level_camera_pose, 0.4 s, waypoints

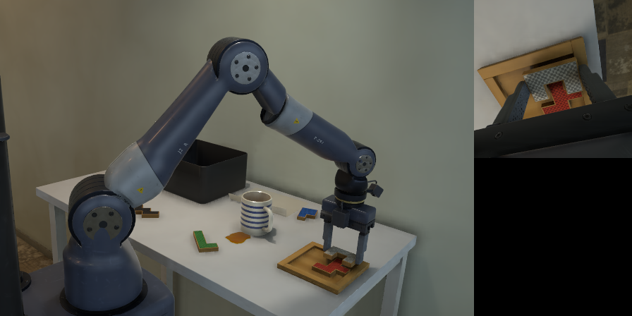R 268 497 940, 0 100 0, 76 0 -65, 71. Base. Camera 534, 1 29 96, 100 -5 0
R567624485500600500576500435071 B500500500

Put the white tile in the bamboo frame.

R567625485500600500576500435068
